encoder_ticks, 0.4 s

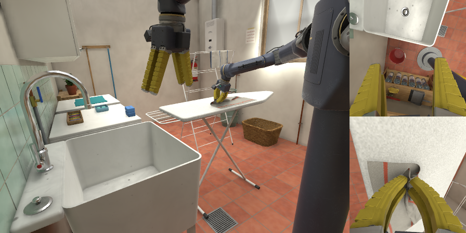R joints 31 81 -46 112 79 -85 9, 493 -598 370, 31 -26 -91, 71 -58 40, 3. L joints 120 55 -109 125 129 -95 76, 489 269 602, 15 -5 -99, -34 -94 0, 110. Camera 284 725 679, 37 -88 -30, -93 -37 -6
2405,2969,1523,3322,2943,1078,2148,3,3408,2676,813,3469,3518,964,2915,110

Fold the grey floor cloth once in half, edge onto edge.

2364,2969,1506,3349,2836,1121,2201,1,3408,2675,813,3469,3518,963,2916,110
